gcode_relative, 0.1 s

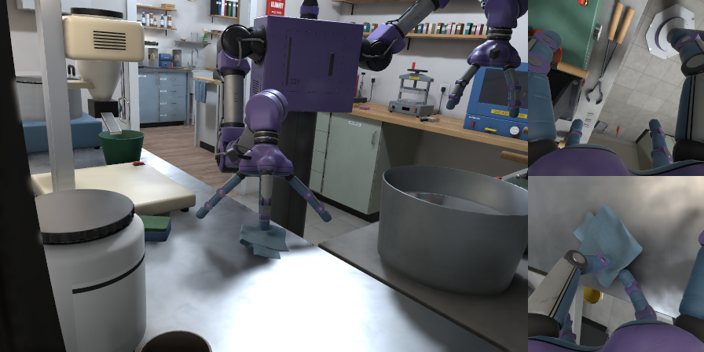R 599 -284 31, 41 -7 -91, -88 22 -42, 18, tips 0 -19 179, 146 0 158, 0 19 179, -145 0 158. L 444 406 299, 0 0 -100, 0 -100 0, 195, tips 0 110 179, 110 0 179, 0 -110 179, -110 0 179. Camera 1398 -534 414, -91 27 -31, 27 96 7

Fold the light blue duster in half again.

T1 G91 G1 X-2.6 Y0.4 Z9.0 A0.7 B0.5 C-0.2 S32.7
T1 M100 (thumb) 0.0 -4.2 0.0
T1 M100 (middle) -0.1 3.9 0.0
